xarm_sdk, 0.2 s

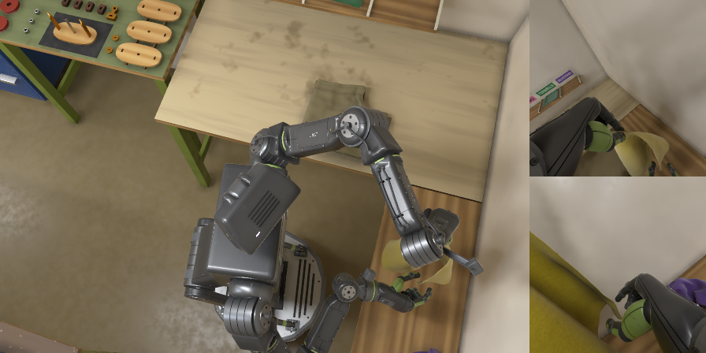R 495 -59 237, 73 61 -31, 65 -76 5, 20, tips 15 22 124, 15 72 125, 6 43 74, -10 40 66, -21 39 60. L 485 4 494, 19 -8 -98, -40 -92 0, 0, tips 15 -42 125, 18 -52 126, 6 -45 63, -10 -43 56, -22 -42 51. Base. Camera 182 -315 1642, -11 35 -93, 99 13 -7
right.set_servo_cartesian([495.3, -59.1, 236.7, 171.0, -71.7, 49.2])
right.set_gripper_position(179)
right.move_thumb(15.0, 22.4, 124.2)
right.move_index(15.3, 71.8, 125.1)
right.move_middle(6.4, 43.3, 73.9)
right.move_ring(-9.6, 40.5, 66.1)
right.move_little(-21.4, 39.1, 59.6)
left.set_servo_cartesian([484.8, 4.2, 493.6, -180.0, -11.7, -23.4])
left.set_gripper_position(0)
left.move_thumb(14.5, -41.8, 124.5)
left.move_index(17.6, -52.2, 125.9)
left.move_middle(6.4, -44.8, 62.7)
left.move_ring(-10.0, -43.3, 55.8)
left.move_little(-21.7, -41.7, 50.7)
base.move(0.0, 0.0, 0.0)

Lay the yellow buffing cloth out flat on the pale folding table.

right.set_servo_cartesian([500.3, -58.6, 236.5, 170.9, -71.7, 49.3])
right.set_gripper_position(177)
right.move_thumb(15.0, 23.0, 124.3)
right.move_index(15.2, 71.8, 125.1)
right.move_middle(5.8, 43.5, 74.2)
right.move_ring(-10.1, 40.5, 65.9)
right.move_little(-21.2, 38.8, 59.7)
left.set_gripper_position(1)
left.move_thumb(16.1, -54.9, 119.5)
left.move_index(19.2, -37.8, 120.2)
left.move_middle(6.4, -44.5, 63.4)
left.move_ring(-10.2, -43.0, 55.7)
left.move_little(-21.2, -41.5, 51.0)
